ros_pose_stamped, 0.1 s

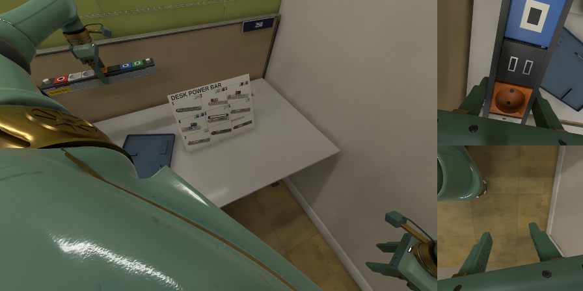R 346 -318 923, 0 0 -100, 96 -26 0, 58. L 278 758 1091, -1 0 -100, -49 -87 1, 60. Base. Head 37 56. Camera 104 45 1423, 45 34 -83, 60 -80 0
right_pose: {position: {x: 0.3463, y: -0.3181, z: 0.9232}, orientation: {x: 0.795, y: 0.607, z: -0.002, w: 0.000}}
right_gripper: {position: 0.0577}
left_pose: {position: {x: 0.2778, y: 0.7584, z: 1.0913}, orientation: {x: 0.967, y: -0.254, z: -0.002, w: 0.002}}
left_gripper: {position: 0.0598}
base: {forward: 0.0000, left: 0.0000, turn_left: 0.000}
head: {pan: 0.650, tilt: 0.970}

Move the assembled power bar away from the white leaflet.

right_pose: {position: {x: 0.3463, y: -0.3193, z: 0.9150}, orientation: {x: 0.795, y: 0.607, z: -0.001, w: 0.000}}
left_pose: {position: {x: 0.2771, y: 0.7566, z: 1.0888}, orientation: {x: 0.967, y: -0.254, z: -0.003, w: 0.001}}
left_gripper: {position: 0.0498}
